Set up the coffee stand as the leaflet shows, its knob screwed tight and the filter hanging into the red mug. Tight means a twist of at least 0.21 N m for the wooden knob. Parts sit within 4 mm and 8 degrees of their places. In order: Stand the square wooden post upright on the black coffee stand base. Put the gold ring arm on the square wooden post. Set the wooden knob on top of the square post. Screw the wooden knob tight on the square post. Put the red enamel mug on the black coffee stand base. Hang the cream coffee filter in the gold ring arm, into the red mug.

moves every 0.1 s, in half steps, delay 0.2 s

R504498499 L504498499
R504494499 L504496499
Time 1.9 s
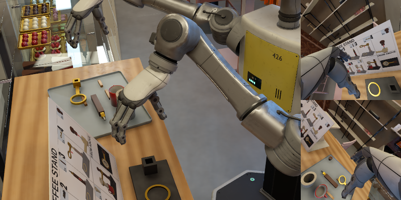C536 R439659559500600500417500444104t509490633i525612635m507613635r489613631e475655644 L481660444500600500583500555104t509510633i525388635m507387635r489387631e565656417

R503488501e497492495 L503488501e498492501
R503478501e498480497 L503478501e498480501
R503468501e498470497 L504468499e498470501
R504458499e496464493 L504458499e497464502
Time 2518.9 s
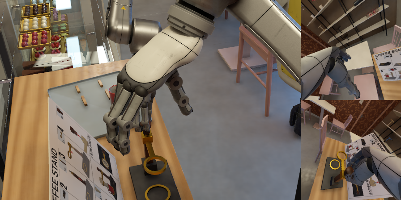C536 R483680471500600500473500404022t515532634i525570635m507570635r489544564e485583568 L491603375500600500583500556104t509510633i525388635m507387635r489387631e575600347

Rt500499500i500501500m500501500
hold
Rt500500499i499501500m500501499
Rt500499500i500502500m500502500
Rt500497500i500504500m500504500
Rt499497500i500503500
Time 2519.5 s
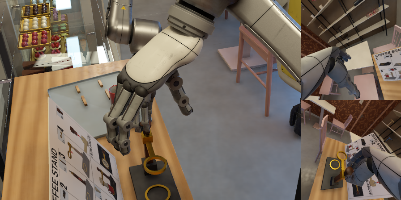C536 R483680471500600500473500404027t515529634i525571635m507572635r489543565e485583568 L491603374500600500583500556104t509510633i525388635m507387635r489387631e575600347

hold
Rt500498500i500501500m500501500r500500503
Ri500502500r500500505
Rm500501500
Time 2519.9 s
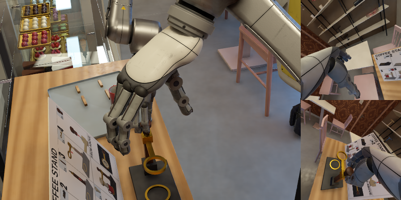C536 R483680471500600500473500404033t515526634i525574635m507576635r489543566e485583568 L491603374500600500583500556104t509510633i525388635m507387635r489387631e575600347

Rr500500503
hold
Rt500503501i500498501m500497501r500500501
Rt501504501i500497501m500496501r500500501
Ri500496500m500495500
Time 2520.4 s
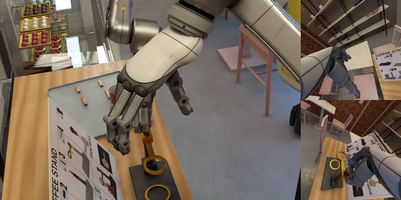C536 R483680471500600500473500404035t514525634i525576635m507576635r489543571e485583568 L491603374500600500583500556104t509510633i525388635m507387635r489387631e575600347

Rt501505500i500494500m500495500
Rt500505499i500497499m500497499
Rt501512497i499495499m499495498r500501498
Rt502519494i499493497m499492496r500500497
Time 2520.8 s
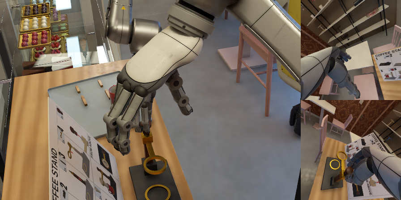C536 R483680471500600500473500404025t515530635i525570635m507571636r489543571e485583568 L491603375500600500583500556104t509510633i525388635m507387635r489387631e575600347

Rt501518495i499493498r500500497
Rt501517495i499492498m500491497r500500497
Rt501514496i499493499m500493498r500500497
Rt501514496i499494499r500500497
Rt500513496r500501497
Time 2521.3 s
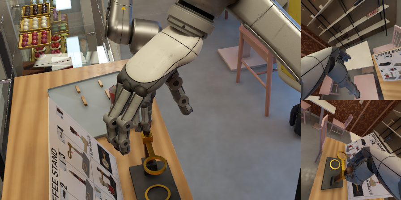C536 R483680471500600500473500404022t515532634i525570635m507570635r489544567e485583568 L491603375500600500583500556104t509510633i525388635m507387635r489387631e575600347

Rt500512497m500494498r500501497
Rt500506498i500497499m500497499r500500499
Rt500501500i501500500m500501500r500499502
Rt500499500i500501500
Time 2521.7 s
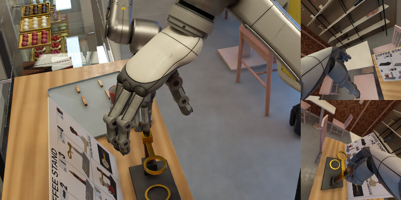C536 R483680471500600500473500404023t515531634i525570635m507570635r489544563e485583568 L491603375500600500583500556104t509510633i525388635m507387635r489387631e575600347

Rm500501500
Ri499501500m500501500
Rt500499500i500502500m500501500
Rt499496500i500505500m500505500
Rt499495500i500505500m500505500r500500503
Rr500500504
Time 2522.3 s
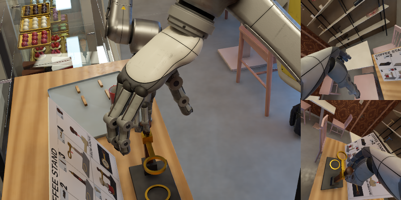C536 R483680471500600500473500404027t515529634i525572635m507572635r489544566e485583568 L491603374500600500583500556104t509510633i525388635m507387635r489387631e575600347

Rt500499500m500501500r500500504
hold
Rr500500502
hold
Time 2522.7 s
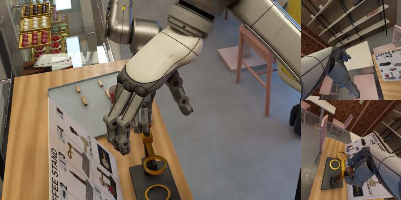C536 R483680471500600500473500404036t514525634i525576635m507577635r489543570e485583568 L491603374500600500583500556104t509510633i525388635m507387635r489387631e575600347

hold
Rt501504500i500497500m500497500
Rt501506500i500495500m500495500
hold
Rt501504500i500495500m500495500
Rt500503499i500499500m500499500
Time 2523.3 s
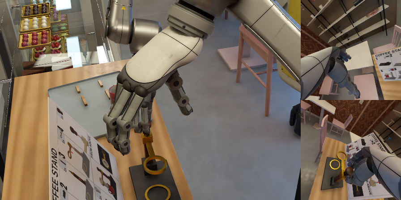C536 R483680471500600500473500404028t515529634i525573635m507573635r489543571e485583568 L491603374500600500583500556104t509510633i525388635m507387635r489387631e575600347

Rt501510497i500497499m500496498r500500498
Rt502519494i499493498m500493497r500500497
Rt502522493i499491497m500491496r500500497
Rt502523493i499489497m500490496r500500497
Rt502522493m499489496r500500497
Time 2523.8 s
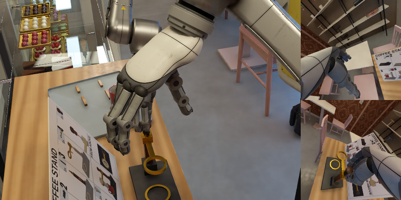C536 R483680471500600500473500404023t515532634i525570635m507571635r489543570e485583568 L491603375500600500583500556104t509510633i525388635m507387635r489387631e575600347

Rt502522493r500500497
Rt502521493i498490497m499490496r500501497
Rt501520494i498491497m500491497r500501497
Rt501510498i499495499m500496499r500500499
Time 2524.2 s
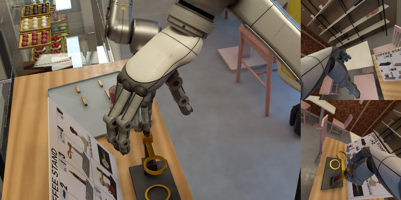C536 R483680471500600500473500404021t516532634i526569635m506570635r489544566e485583568 L491603375500600500583500556104t509510633i525388635m507387635r489387631e575600347

Rt500501500i501500500m501500500r500499502
Rt500500499m500501500
Rt500500499i500501500
Rt500500499i500501500m500501500
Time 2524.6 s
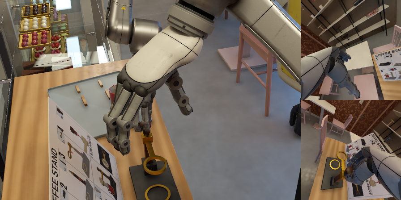C536 R483680471500600500473500404025t515530634i527570635m506571635r489543566e485583568 L491603374500600500583500556104t509510633i525388635m507387635r489387631e575600347

Ri500502500m500501500
Rt499496500i500505500m500505500
Rt499495500m500505500r500500503
Ri499504500r500500504
Rr500500504
hold
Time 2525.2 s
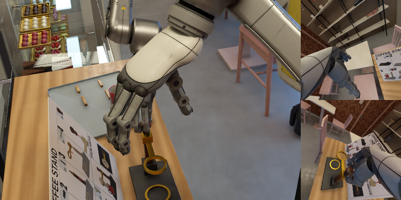C536 R483680471500600500473500404034t515526634i526575635m506576635r489543568e485583568 L491603374500600500583500556104t509510633i525388635m507387635r489387631e575600347

hold
Rr500500501
hold
Rt500502500i500497500m500497500
Rt500503500i500496500m500496500
Ri500496500m500496500
Rt500503500i500496500m501496500
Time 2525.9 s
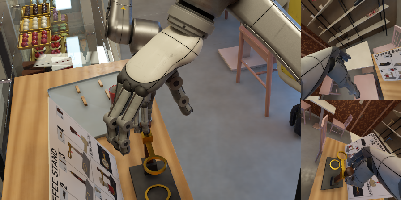C536 R483680471500600500473500404036t514525634i525576635m506576635r489543571e485583568 L491603375500600500583500556104t509510633i525388635m507387635r489387631e575600347

Ri500496500m501496500
Rt500502500
Rt500503501
Rt500499500i501500500m499500500
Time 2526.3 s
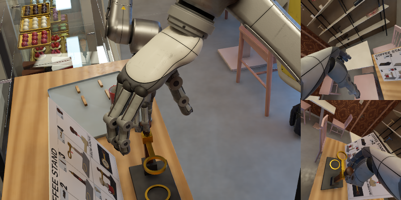C536 R483680471500600500473500404026t515528634i525570635m507570635r489543571e485583568 L491603374500600500583500556104t509510633i525388635m507387635r489387631e575600347

Rt500508498i500496499m499496498r500500499
Rt501517495i499492498m499491497r500500497
Rt502522493i498489496m500489495
Rt501521493m500490496r500500497
Rt501522493i498488496m500489496r500500497
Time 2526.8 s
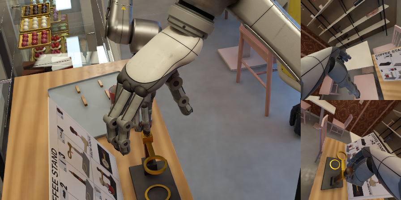C536 R483680471500600500473500404022t515531633i526568635m507568634r489543569e485583568 L491603374500600500583500556104t509510633i525388635m507387635r489387631e575600347

Rt501521494r500500497
Rt501521493r500501497
Rt501520494i498489497r500501497
Rt501519495i498491498m500491497r500501497
Rt500509498i499495499m500495499r500500499
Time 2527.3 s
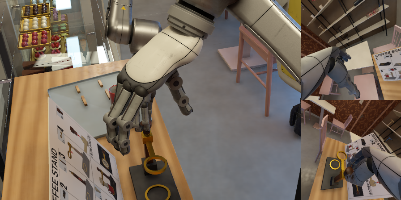C536 R483680471500600500473500404021t515531633i526568635m507568635r489544565e485583568 L491603374500600500583500556104t509510633i525388635m507387635r489387631e575600347

Rt500501500i500500499m500499500r500499502
Rt500499500m500500499
Ri500501500m500501500
Rt500500499i500501500
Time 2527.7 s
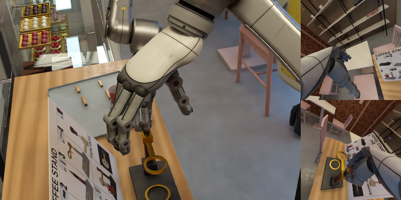C536 R483680471500600500473500404023t515530634i526568635m507569635r489544563e485583568 L491603374500600500583500556104t509510633i525388635m507387635r489387631e575600347

Rt500499500i500501500m500501500
Rt499496500i500505500m500505500
Rt499495500i500506500m500508499r500500503
Rt499497500m500506500r500500504
Rr500500505
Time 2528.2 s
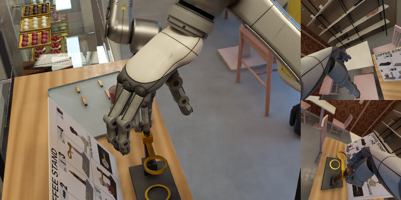C536 R483680471500600500473500404033t514525634i526574635m507574635r489543566e485583568 L491603374500600500583500556104t509510633i525388635m507387635r489387631e575600347

hold
Rm500499500
Rr500500501
hold
Rt500503500i499498500m500497500
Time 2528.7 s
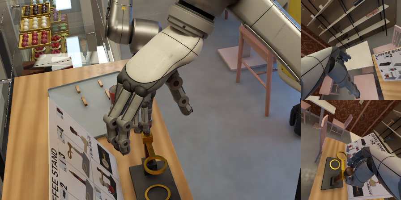C536 R483680471500600500473500404036t514524634i526576635m507577635r489543571e485583568 L491603374500600500583500556104t509510633i525388635m507387635r489387631e575600347

Rt501504500i499497500m500496500
Rm500496500
Rt500503500i500497500m500496500
Rt500503500i500497500m500496500
Ri500497500
Rt500499500i500500501m500501500
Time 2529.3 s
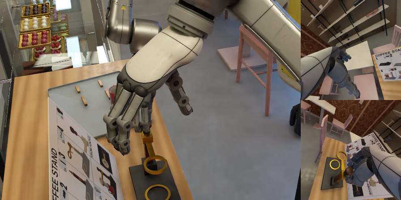C536 R483680471500600500473500404028t515528634i525573635m507572635r489543571e485583568 L491603374500600500583500556104t509510633i525388635m507387635r489387631e575600347

Rt500506499i500499500m500497499r500500499
Rt501510498i500497499m500495498r500500497
Rt501510498
Rt501511497i499496499m499494498r500500497
Rt501513497i499495499m499493498r500500497
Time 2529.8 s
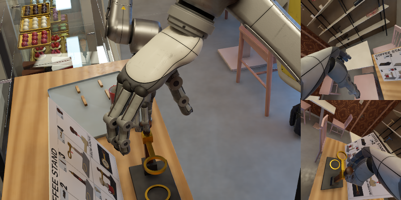C536 R483680471500600500473500404023t515531634i526570635m507570635r489543568e485583568 L491603375500600500583500556104t509510633i525388635m507387635r489387631e575600347

Rt501515496i499493498m499491497r500500497
Rt501516496r500501497
Rt501516495i499493498r500501497
Rt500508498i500497499m500496499r500500499
Rt500499500i500501500m500501500r500499502
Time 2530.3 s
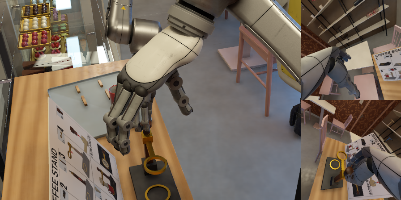C536 R483680471500600500473500404022t515531634i525569635m506569635r489544565e485583568 L491603374500600500583500556104t509510633i525388635m507387635r489387631e575600347

hold
Ri500501500m500501500
Rt500499500i500501500m500501500
Ri500502500m500502500
Rt499496500i500504500m500505500
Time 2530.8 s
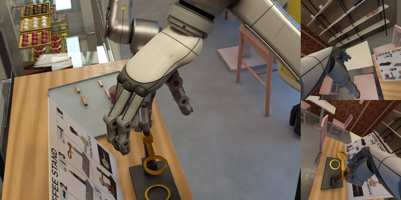C536 R483680471500600500473500404026t515529634i526571635m506571635r489543566e485583568 L491603374500600500583500556104t509510633i525388635m507387635r489387631e575600347

Rm500504500
Rt500498500m500503500r500500501
Rt500499500i500502500m500502500r500500503
Rr500500504
hold
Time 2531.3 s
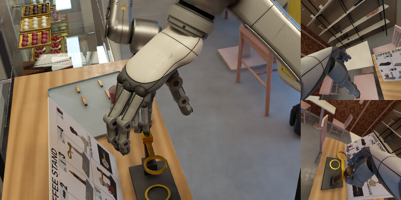C536 R483680471500600500473500404033t514525634i526575635m506575635r489543566e485583568 L491603374500600500583500556104t509510633i525388635m507387635r489387631e575600347

Rr500500502
Rm501500500
Rt500503500i500498500m501497500r500500501
Rt501504500i500497500m500495500
Rm500495500
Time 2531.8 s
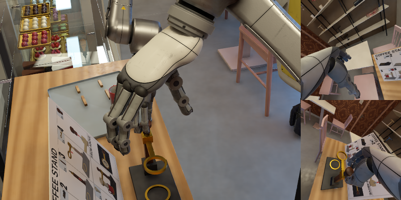C536 R483680471500600500473500404035t514525634i526576635m507576635r489543571e485583568 L491603374500600500583500556104t509510633i525388635m507387635r489387631e575600347

Rt501504500i500497500m500495500
Ri500497500
Rt500498500
Ri500497501m500500499
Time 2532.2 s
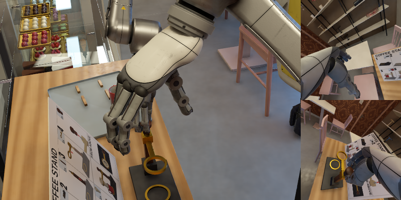C536 R483680471500600500473500404026t515529634i526572635m507571635r489543571e485583568 L491603375500600500583500556104t509510633i525388635m507387635r489387631e575600347

Rt501508498i500499499m500496498r500500499
Rt502518495i499495498m499492497r500500497
Rt502525493i499491497m499488496
Rt501516496i499494499m500492497r500500497
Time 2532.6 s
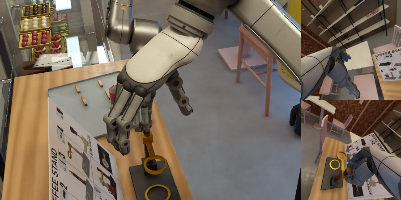C536 R483680471500600500473500404024t515530634i526570635m507570635r489543571e485583568 L491603374500600500583500556104t509510633i525388635m507387635r489387631e575600347

Rt500507499i500497500m500496499r500500499
Rt500499500i500501500m501500500r500500502
Rt500499500m500501500
Rt500499500i500501500m500501500
Rt500499500i500501500m500501500
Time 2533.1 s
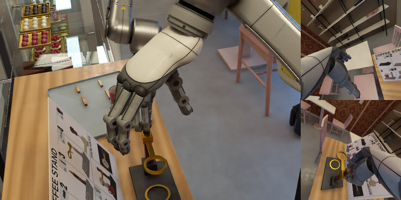C536 R483680471500600500473500404025t515529634i526571635m507570635r489543570e485583568 L491603374500600500583500556104t509510633i525388635m507387635r489387631e575600347

Ri500502500m500502500
Rt500497500i500503500m500503500
Ri500502500
Rt500498500m500502500
Ri500502500m500503500r500500501
Rt500499500
Ri500502500
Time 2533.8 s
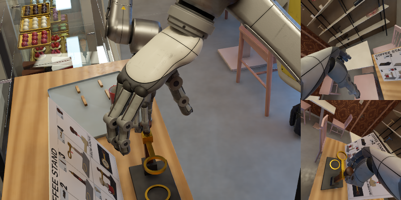C536 R483680471500600500473500404033t515526634i526574635m507575635r489543570e485583568 L491603374500600500583500556104t509510633i525388635m507387635r489387631e575600347

Ri500502500m500501500
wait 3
Rt500503500i500498500m500497500
Rt501504500i500497500m500495500
hold
Rt501504500i500497500m500495500
Ri500497500
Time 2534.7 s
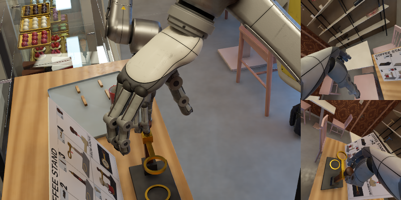C536 R483680471500600500473500404030t515528634i526574635m507573635r489543571e485583568 L491603375500600500583500556104t509510633i525388635m507387635r489387631e575600347

Rt500498500i500497500
Ri500497501m500500499
Rt500505499i499500500m500498499
Rt501515497i499496499m500493498r500501498
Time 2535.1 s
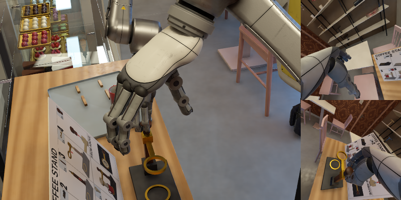C536 R483680471500600500473500404026t515528634i526571635m507570636r489543571e485583568 L491603375500600500583500556104t509510633i525388635m507387635r489387631e575600347

Rt502523493i499492497m499489496r500500497
Rt502520494r500500497
Rt501515496i499495498m500492497r500500497
Rt501514496m500492497r500500497
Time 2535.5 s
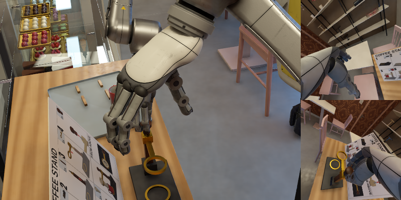C536 R483680471500600500473500404022t516532633i526570635m506569635r489543568e485583568 L491603375500600500583500556104t509510633i525388635m507387635r489387631e575600347

Rt501514496r500500497
Rt500514496i499495499r500501497
Rt500507499i500497500m500496499r500500499
Rt500501500i501500500m501500500r500500502
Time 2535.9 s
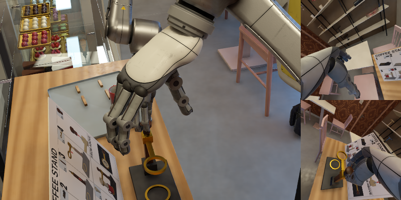C536 R483680471500600500473500404022t515531634i525570634m506569635r489544565e485583568 L491603375500600500583500556104t509510633i525388635m507387635r489387631e575600347

Rt500499500i500501500m500501500
hold
Rt500500499i499501500m500501500
Rt500500499i500502500m500501500
Rt500497500i500504500m500504500
Rt499497500i500502500
hold
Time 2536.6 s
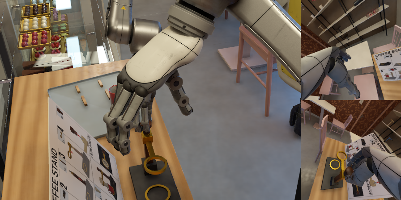C536 R483680471500600500473500404027t515529633i525572635m507571635r489544566e485583568 L491603374500600500583500556104t509510633i525388635m507387635r489387631e575600347

Ri500501500m500502500r500500502
Rt500499500i500502500m500502500r500500503
Rr500500504
hold
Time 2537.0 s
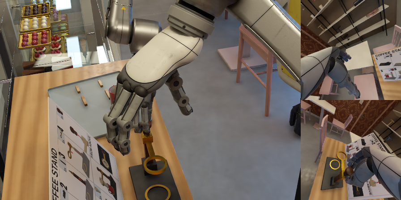C536 R483680471500600500473500404033t515526634i525575635m507576635r489544568e485583568 L491603374500600500583500556104t509510633i525388635m507387635r489387631e575600347

hold
Rt500502501i500498501m500497500r500500501
Rt501504501i500497501m500495500
Ri500496500
Rt501505500i500494500m500495500
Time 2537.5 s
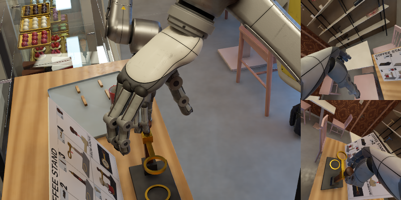C536 R483680471500600500473500404031t515527634i525574636m507574635r489544571e485583568 L491603374500600500583500556104t509510633i525388635m507387635r489387631e575600347

Rt500504499i500497499m500499499
Rt501511497i500495498m500496498r500500498
Rt502519494i499492497m500493497r500500497
Rt502523492i499490497m500490496r500500497
Rt502522493r500500497
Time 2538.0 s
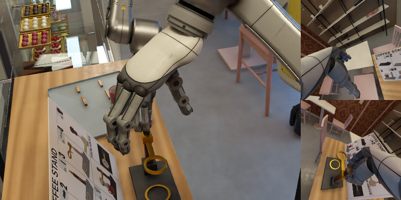C536 R483680471500600500473500404024t515530634i525570635m507571635r489544571e485583568 L491603375500600500583500556104t509510633i525388635m507387635r489387631e575600347

Rt502522493i498489497m499490496r500500497
Rt502521493r500500497
Rt502522493r500501497
Rt502521493m500491497r500501497
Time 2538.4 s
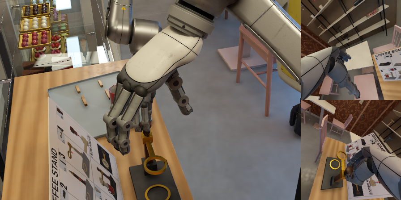C536 R483680471500600500473500404022t516532634i526570635m507570634r489544567e485583568 L491603375500600500583500556104t509510633i525388635m507387635r489387631e575600347

Rt501511497i499495499m500495499r500500499
Rt500501500i501500500m501500500r500499502
Rt500499500i500501500m500501500
hold
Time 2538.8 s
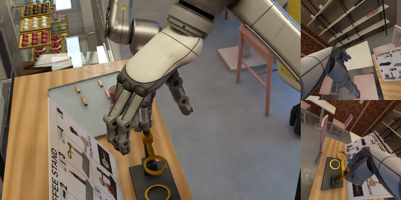C536 R483680471500600500473500404023t515531634i525570635m506570635r489544564e485583568 L491603375500600500583500556104t509510633i525388635m507387635r489387631e575600347

Rt500500499i499501500m500501500
Ri500501500m500501500
Rt500497500i500504500m500505500
Rm500504500
Ri500502500m500502500
Rt500498500i500501500m500501500r500500502
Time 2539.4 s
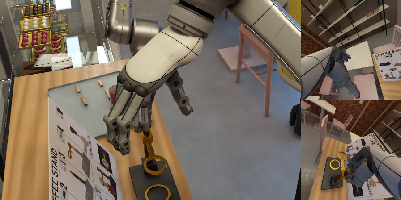C536 R483680471500600500473500404031t515527634i525574635m506575635r489544566e485583568 L491603374500600500583500556104t509510633i525388635m507387635r489387631e575600347

Ri500501500r500500504
Ri500502500m500501500r500500504
Rt500499500r500500503
hold
Rt500503500i500497500m500498500r500500501
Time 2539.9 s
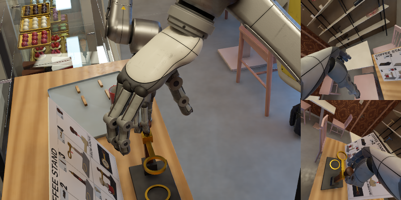C536 R483680471500600500473500404034t514526634i525576635m506576635r489544570e485583568 L491603374500600500583500556104t509510633i525388635m507387635r489387631e575600347

Rt501504500m500496500
Ri500497500
Rt500503500i500497500m500496500
Rt500503501i500497501m500496501
Rt500500501i500497500
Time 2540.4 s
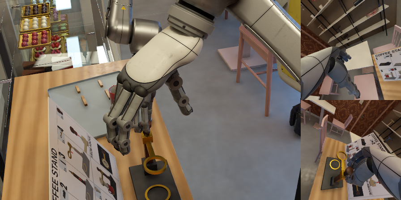C536 R483680471500600500473500404028t515529634i525573635m506572635r489544571e485583568 L491603375500600500583500556104t509510633i525388635m507387635r489387631e575600347

Rt500503500i500499500m500499500
Rt501511497i500497499m500496498r500500498
Rt502518494i499494498m500494496r500500497
Rt501512497i499496499m500495498r500500497
Rt501512497i499494499m500493498r500500497
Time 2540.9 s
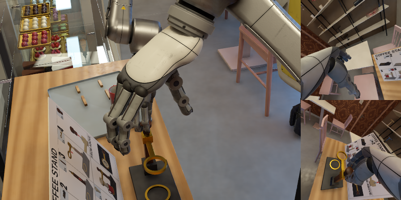C536 R483680471500600500473500404024t515530634i525570635m506570635r489544571e485583568 L491603374500600500583500556104t509510633i525388635m507387635r489387631e575600347

Rt501513497i499493499m500492498r500500497
Rt501514496r500500497
Rt500507498i500497499m500496499r500500499
Rt500501500i500501500m500501500r500500502
